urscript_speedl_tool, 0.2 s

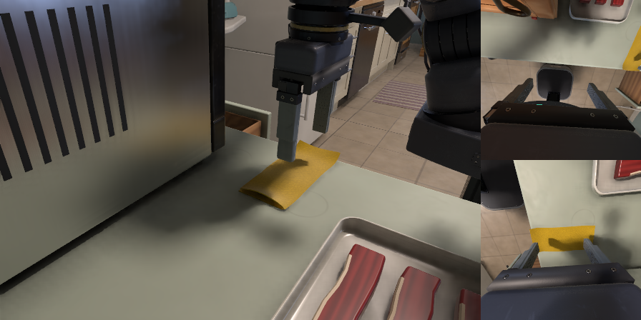R 87 191 403, 0 100 0, -57 0 -82, 90. L 348 76 317, 0 100 0, -82 0 57, 110. Camera 1130, 1 49 87, 100 -2 0

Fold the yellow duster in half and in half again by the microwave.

speedl(in_tool([0.000, 0.000, 0.000, 0.00, 0.00, 0.00]), a=5) # right
rq_move(46) # right
speedl(in_tool([0.000, 0.000, 0.000, 0.00, 0.00, 0.00]), a=5) # left
rq_move(0) # left
